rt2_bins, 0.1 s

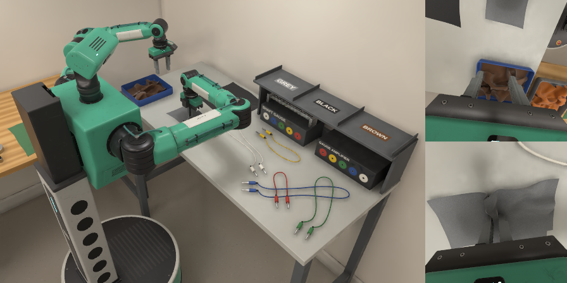R 534 71 854, -1 0 -100, 2 -100 0, 12. L 541 297 1014, 0 0 -100, -100 3 0, 51. Base. Camera -333 -1076 1891, 51 58 -64, 75 -66 0

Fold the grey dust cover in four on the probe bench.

0 128 128 130 128 128 128 240 128 128 128 128 128 128 137 128 128 128
